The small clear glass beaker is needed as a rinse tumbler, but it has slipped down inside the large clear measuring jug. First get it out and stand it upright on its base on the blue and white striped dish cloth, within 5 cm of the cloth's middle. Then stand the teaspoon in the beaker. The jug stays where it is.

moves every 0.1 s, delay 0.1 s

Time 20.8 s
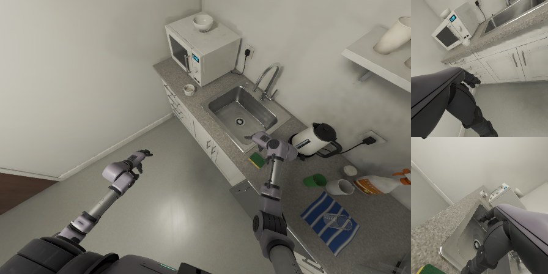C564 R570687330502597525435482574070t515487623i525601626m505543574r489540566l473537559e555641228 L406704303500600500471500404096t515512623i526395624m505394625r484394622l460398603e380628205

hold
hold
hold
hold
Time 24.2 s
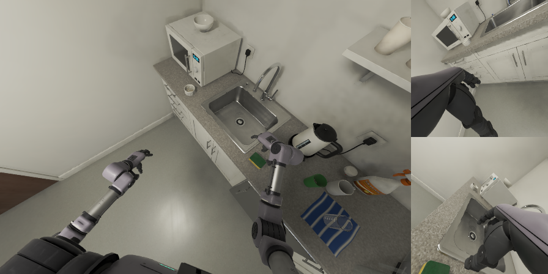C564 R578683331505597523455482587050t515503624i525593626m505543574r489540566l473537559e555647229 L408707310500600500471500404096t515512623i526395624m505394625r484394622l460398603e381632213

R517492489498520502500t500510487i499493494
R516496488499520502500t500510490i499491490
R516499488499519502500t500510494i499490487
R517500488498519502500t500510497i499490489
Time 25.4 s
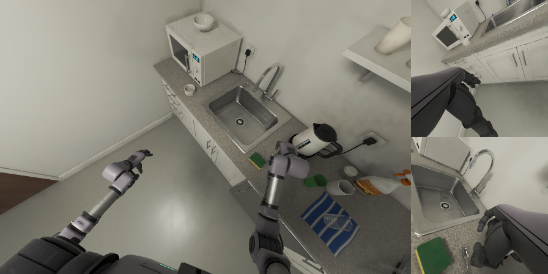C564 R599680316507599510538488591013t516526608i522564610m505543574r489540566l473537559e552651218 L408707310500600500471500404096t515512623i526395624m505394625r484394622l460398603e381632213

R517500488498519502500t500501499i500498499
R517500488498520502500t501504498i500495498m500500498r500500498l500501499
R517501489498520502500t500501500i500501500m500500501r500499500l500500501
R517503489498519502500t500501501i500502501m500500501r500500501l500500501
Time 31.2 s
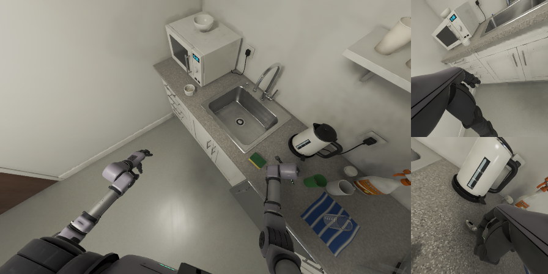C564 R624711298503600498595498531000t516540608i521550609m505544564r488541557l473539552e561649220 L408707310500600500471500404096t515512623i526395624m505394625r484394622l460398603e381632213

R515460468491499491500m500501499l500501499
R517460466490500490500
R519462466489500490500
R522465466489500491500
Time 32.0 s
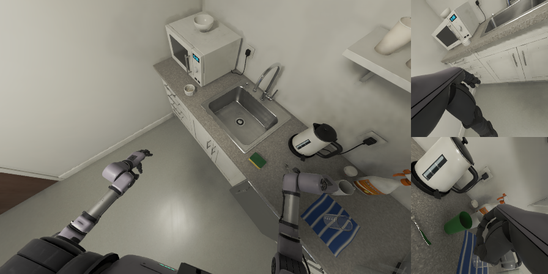C564 R640680270528592473592483536000t516540608i521550609m505545563r488543556l472540551e570651201 L408707310500600500471500404096t515512623i526395624m505394625r484394622l460398603e381632213

R533478463488500490500
R534482463487499491500
R535486463487499491500
R536491462487499491500
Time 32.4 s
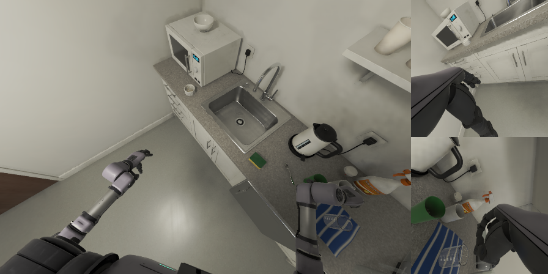C564 R653670254540581458589477540000t516540608i521550609m505545563r488543556l472540551e581646189 L408707310500600500471500404096t515512623i526395624m505394625r484394622l460398603e381632213

R537496461487499491500
R537501461487499491500
R536506462487499491500
R530508468489499493500
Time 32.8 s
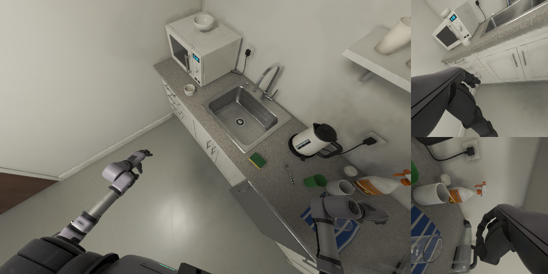C564 R669668237550566444585474546000t516540608i521550609m505545563r488543556l472540551e592639178 L408707310500600500471500404096t515512623i526395624m505394625r484394622l460398603e381632213

R522508476491498495500
R514506485494499497500
hold
R501501499500500499500
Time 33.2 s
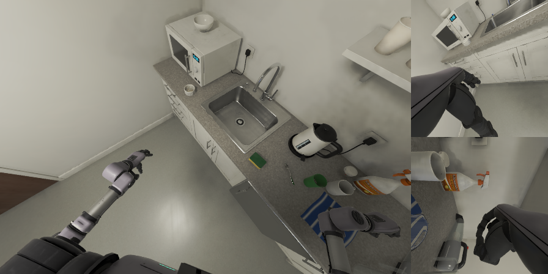C564 R679670226556554437582474551000t516540608i521550609m505545563r488543556l472540551e595635173 L408707310500600500471500404096t515512623i526395624m505394625r484394622l460398603e381632213

hold
hold
R491504510504501503500t500503498i500497498m500500501r500500501l500500501
R481507520508502506500t500497500i500504500m500499505r500498504l500498504
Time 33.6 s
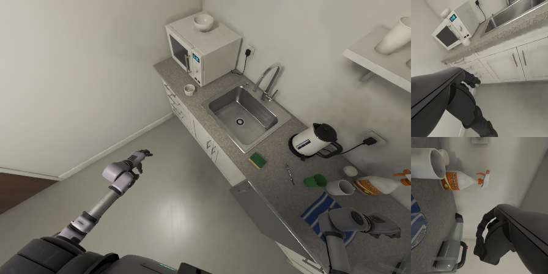C564 R680670226557553437582473551000t516540608i521550609m505545563r488543556l472540551e595635173 L408707310500600500471500404096t515512623i526395624m505394625r484394622l460398603e381632213

R472511530512503508500t500491502i501511501m500498510r500497507l500499504
R468513533513504510500t500489502i501513501m500499508r500499506l501497506
R465513536514504511500t500492501m500500506r500499506l500499506
R463513538515504511500m500500503r500500504
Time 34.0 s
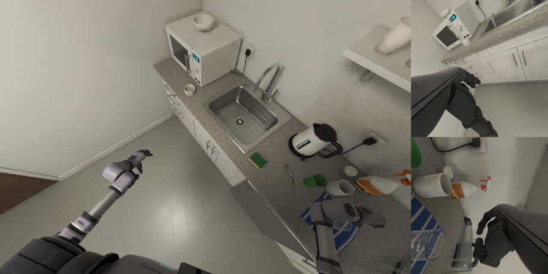C564 R669675236548568444586475544002t516533609i522559610m505543571r489540562l473539555e589641180 L408707310500600500471500404096t515512623i526395624m505394625r484394622l460398603e381632213

R465514537515504510500r500499503
R464515537516504511500
R464515537516504511500
R466515536515504511500
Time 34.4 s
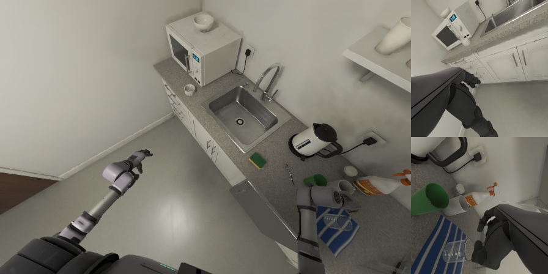C564 R653682253533585459592480534009t515530609i522563610m505543574r489540566l473538560e579647191 L408707310500600500471500404096t515512623i526395624m505394625r484394622l460398603e381632213

R467517537515505511500
R469521537515504511500
R476528535515504511500
R483535532515504510500
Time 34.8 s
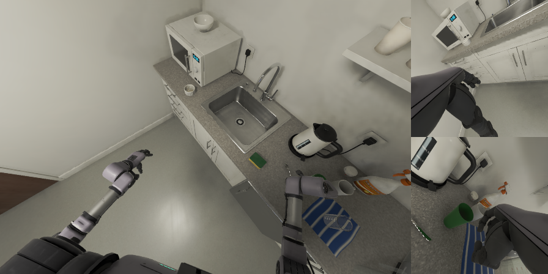C564 R639689269517596477596489524009t515530609i522563610m505543574r489540566l473538560e570651201 L408707310500600500471500404096t515512623i526395624m505394625r484394622l460398603e381632213

R492540529513504509500
R499543524511503508500
R504536518508502505500
R505526511506501503500
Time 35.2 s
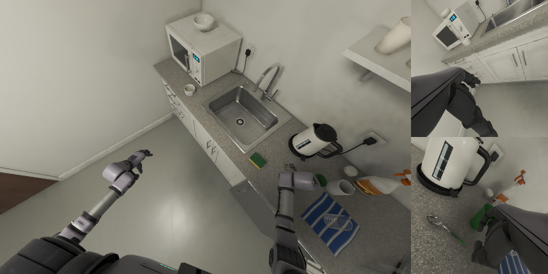C564 R634706282503600495598498518009t516530609i522563610m505543574r489540566l473538560e568650209 L408707310500600500471500404096t515512623i526395624m505394625r484394622l460398603e381632213

R504514504
hold
hold
R500500500
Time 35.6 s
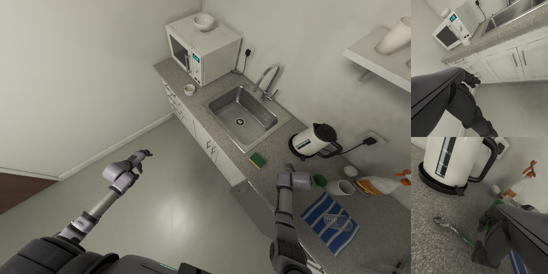C564 R636713285500600500599500517008t516530609i522563610m505543574r489540566l473538560e568649212 L408707310500600500471500404096t515512623i526395624m505394625r484394622l460398603e381632213

R500502500
R501512502
R501522504
R501526504
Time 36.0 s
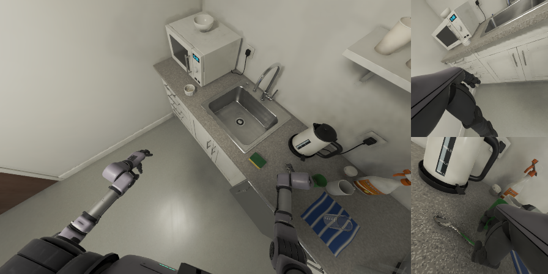C564 R636716286500600500599500517008t516530609i522563610m505543574r489540566l473538560e568649213 L408707310500600500471500404096t515512623i526395624m505394625r484394622l460398603e381632213

R501524504
R501514502
hold
R500500500
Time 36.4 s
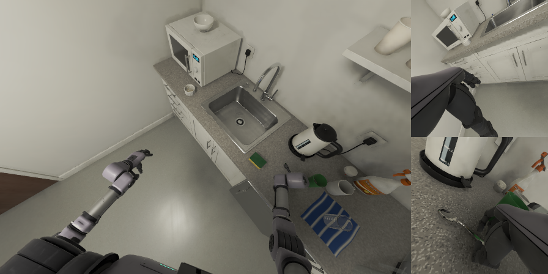C564 R636724287500600500599500517008t516530609i522563610m505543574r489540566l473538560e569648219 L408707310500600500471500404096t515512623i526395624m505394625r484394622l460398603e381632213

hold
R500501500
R500503500
R500506500
R500508500
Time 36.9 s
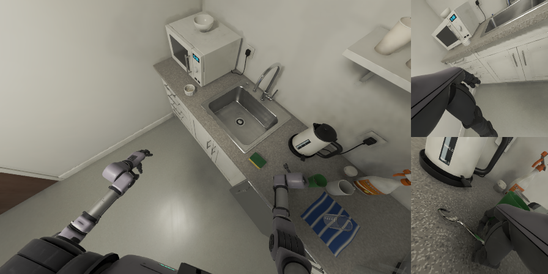C564 R636725287500600500599500517008t516530609i522563610m505543574r489540566l473538560e569648219 L408707310500600500471500404096t515512623i526395624m505394625r484394622l460398603e381632213

R500507500
R500504500
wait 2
Rt500504500i500497500
Rt500505500i499496500
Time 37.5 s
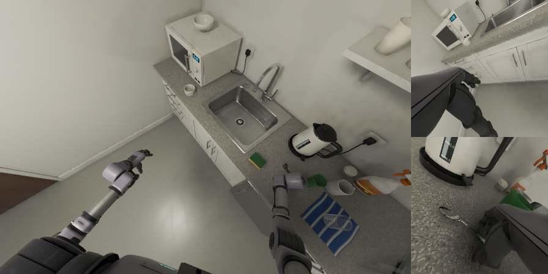C564 R636726287500600500599500517008t515529608i522563609m505543574r489540566l473538560e569647221 L408707310500600500471500404096t515512623i526395624m505394625r484394622l460398603e381632213

hold
Rt500503501i499496501
Ri500496501
Rt500502501i500496501
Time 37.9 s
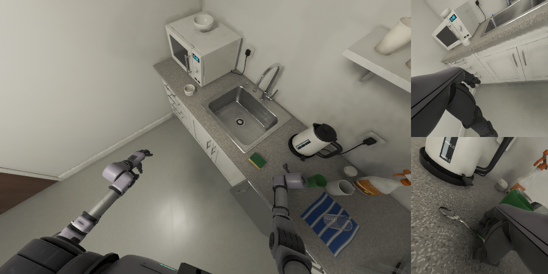C564 R637727287501600500599499517002t515534608i522559609m505543574r489540566l473538560e569647221 L408707310500600500471500404096t515512623i526395624m505394625r484394622l460398603e381632213

R499503498500500501500t500503500i499495500
Ri499495500
Rt500500499i500499499
Rt501503498i500498498m500500498r500500498l500500498
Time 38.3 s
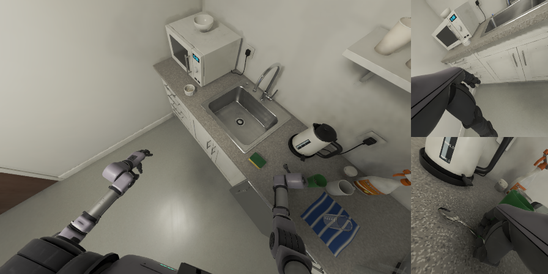C564 R637726287500600501599500517000t515536608i522554610m505543574r489540566l473538560e569647221 L408707310500600500471500404096t515512623i526395624m505394625r484394622l460398603e381632213

Rm500500497r500500497
R498500499i500497499m500500497l500500497
R499495499m500500497r500500497
R499491499
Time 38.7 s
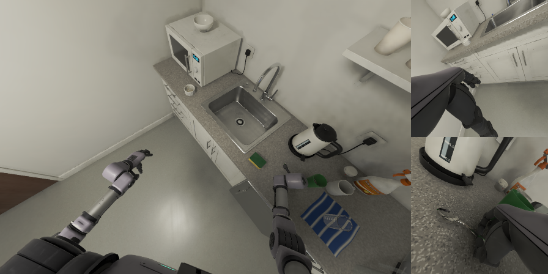C564 R636727287500600500599500517000t516536607i522554609m505543571r489540563l473538558e569647220 L408707310500600500471500404096t515512623i526395624m505394625r484394622l460398603e381632213

R500489499t500503500i500497499m500500497r500500497l500500498
R500487500m500500497r500500497l500500498
R501483500m500500497l500500498
R499477499499500499500t500503499i500496498m500500497r500501498l500501498
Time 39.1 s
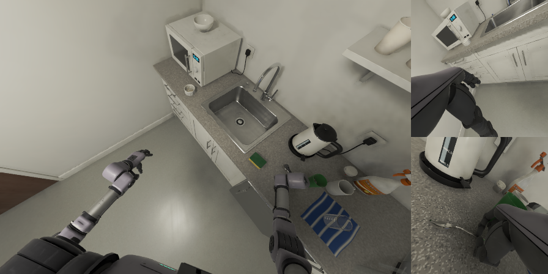C564 R636722287500600500599500517000t516537607i521554609m505543568r489540560l473538555e569648218 L408707310500600500471500404096t515512623i526395624m505394625r484394622l460398603e381632213

R495469497498500496500m500501498l500501498
R491462493495500493500m500501498r500501499
R488457486491500489500
R490453480489500486500r500501499l500501499
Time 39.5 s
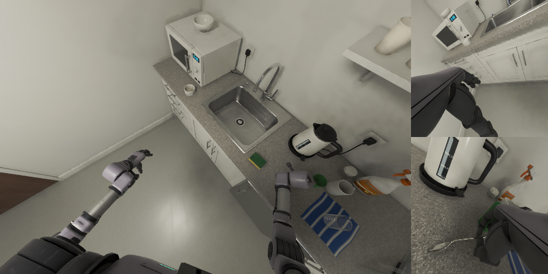C564 R634710285505600497598495517000t515538607i521553610m505544565r488541558l473539553e567650212 L408707310500600500471500404096t515512623i526395624m505394625r484394622l460398603e381632213

R496452476487500486500
R506455473487501486500
R514459471487501487500
R521463468486500489500
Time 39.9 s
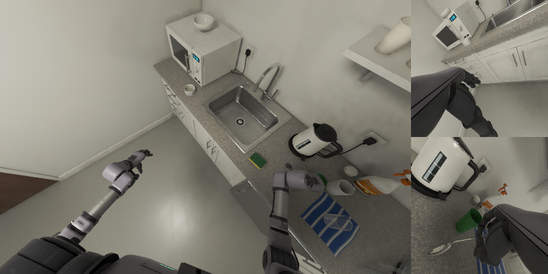C564 R634690275525595481596479519000t515538607i521553610m505544564r488542557l472540552e562652206 L408707310500600500471500404096t515512623i526395624m505394625r484394622l460398603e381632213

R527467467486499490500
R531472466486499491500
R534477465486499492500t501502500i500495497
R536482465486498493500
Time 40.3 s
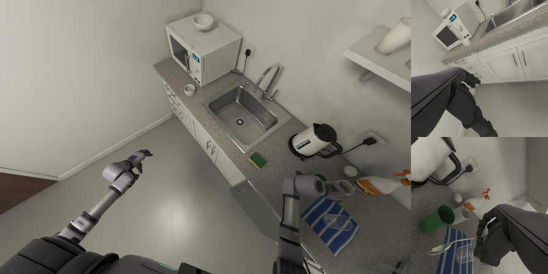C564 R644676261538585464592469525000t515538607i521553610m505544564r488542557l472540552e570651198 L408707310500600500471500404096t515512623i526395624m505394625r484394622l460398603e381632213

R537486465486498494500
R538490464486497495500
R540494463485496495500
R540499462485495496500
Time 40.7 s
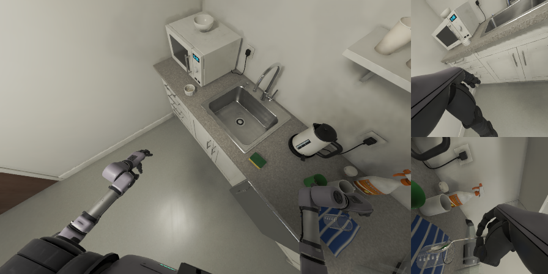C564 R660669245547573449588467534000t515538607i521553610m505544564r488542557l472540552e584645187 L408707310500600500471500404096t515512623i526395624m505394625r484394622l460398603e381632213

R537504464485495496500
R531507468487495497500
R522507475490495498500
R513505485494496499500t500502500
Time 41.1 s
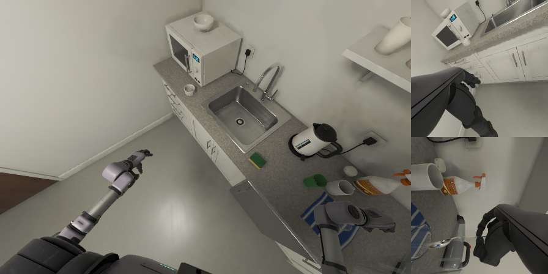C564 R676669230554558439584471547000t516538607i521552609m505544564r488542557l472540552e593637175 L408707310500600500471500404096t515512623i526395624m505394625r484394622l460398603e381632213

R506503493
R501501499499500500500
Rt500503499
hold
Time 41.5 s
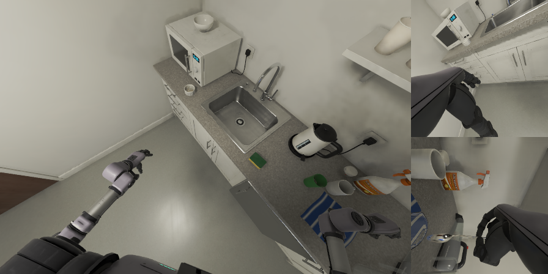C564 R679670225557553437582474551000t515538608i521551608m505544564r488542557l472540552e595634172 L408707310500600500471500404096t515512623i526395624m505394625r484394622l460398603e381632213

R501506504
R504516510500500502500
R504527512
R503533508
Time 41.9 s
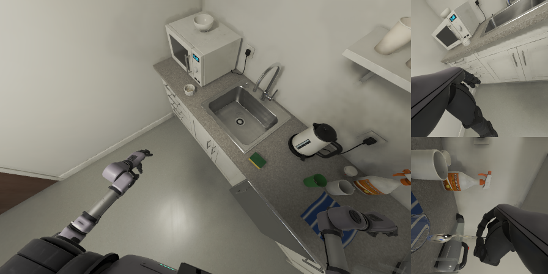C564 R679670222556554437582475552000t515538608i521551608m505544564r488542557l472540552e593633169 L407704302500600500471500404096t515512623i526395624m505394625r484394622l460398603e380628205

R500537502
R500538500
R500534500
R500529501
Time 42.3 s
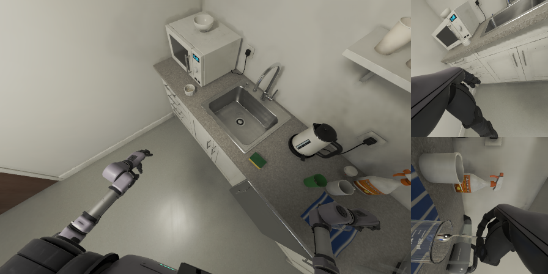C564 R681688229555554437582475551000t515538608i521551608m505544564r488542557l472540552e589642185 L408707310500600500471500404096t515512623i526395624m505394625r484394622l460398603e381632213

R500523501
R500518500
R500511500
hold
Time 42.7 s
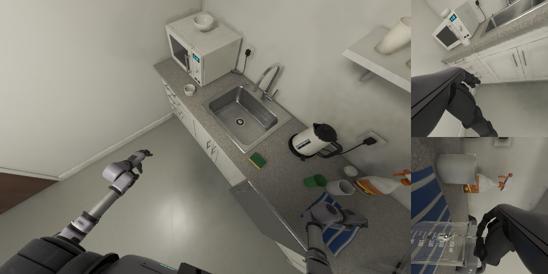C564 R681698230555554437582475551000t515538608i521551608m505544564r488542557l472540552e586644191 L408707310500600500471500404096t515512623i526395624m505394625r484394622l460398603e381632213

R500501501501500501500
R500500500
hold
hold
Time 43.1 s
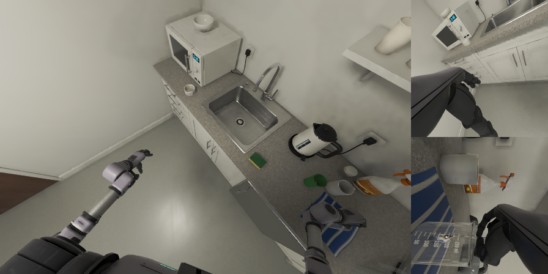C564 R681700230555555437583475551000t515538608i521551608m505544564r488542557l472540552e586644191 L408707310500600500471500404096t515512623i526395624m505394625r484394622l460398603e381632213

hold
hold
R499500500
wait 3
Rt500502499i500499499
Rt500501500i500499500
Rt500499500i500501500
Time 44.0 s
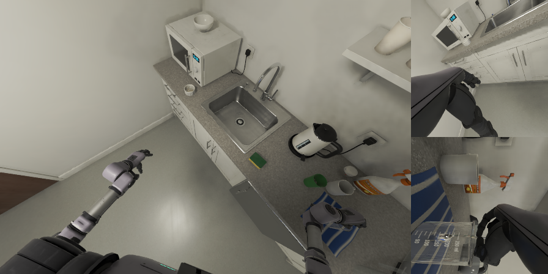C564 R681700229555555437583475551000t515538608i521551608m505544564r488542557l472540552e586644191 L408707310500600500471500404096t515512623i526395624m505394625r484394622l460398603e381632213

Ri500501500
Rt500498500i500502500
Rt500498500i500502500
Rt500495500i500506500m500500502r500500501l500499501
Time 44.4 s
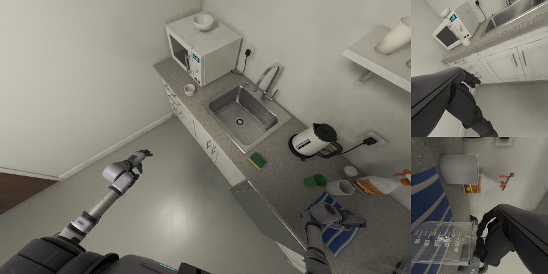C564 R681700229555555437583475551000t515537608i521552609m505544564r488542557l472540552e586644191 L408707310500600500471500404096t515512623i526395624m505394625r484394622l460398603e381632213

Rt501494500i501508500m500499505r500499505l500499504
Ri501507501m500500506r500498506l500498505
Ri500505501m500500506r500499506l500499505
Rm500500505r500499504l500499504
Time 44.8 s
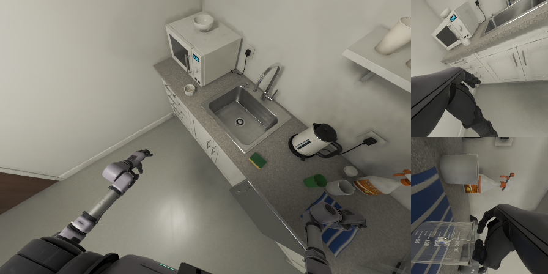C564 R681700229555555437583475551005t515532608i522560609m505544569r489541561l473538555e586644191 L408707310500600500471500404096t515512623i526395624m505394625r484394622l460398603e381632213

hold
R498496502t500498500i500502500
R493488507t500495500i501505500m500500501r500500501
R490481511t500492501i501509500
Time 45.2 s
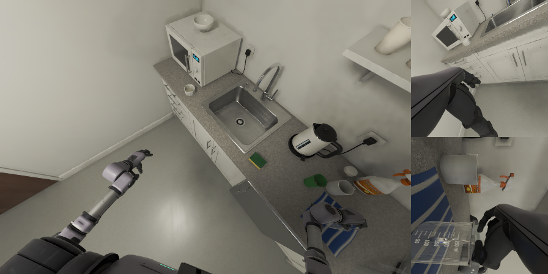C564 R680699230555555437583475551007t516530608i522562609m505544573r489540565l473538559e586644191 L408707310500600500471500404096t515512623i526395624m505394625r484394622l460398603e381632213

R488479513t500490501i501510500
R488476514
R487472515t500496500
R487468516
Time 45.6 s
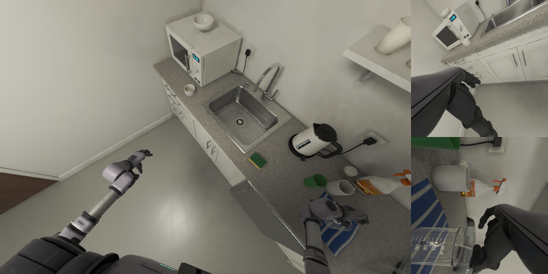C564 R676690235555555438582475551022t516520609i523573609m505544574r489540566l473538559e585644189 L408707310500600500471500404096t515512623i526395624m505394625r484394622l460398603e381632213

R486465516
R486466516
R489474512
R494484507
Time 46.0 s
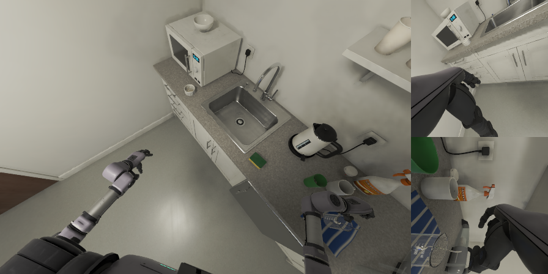C564 R670676242555555438582475551024t515519609i523574609m505544574r489540566l473538559e585645188 L408707310500600500471500404096t515512623i526395624m505394625r484394622l460398603e381632213

hold
R500498501
hold
hold
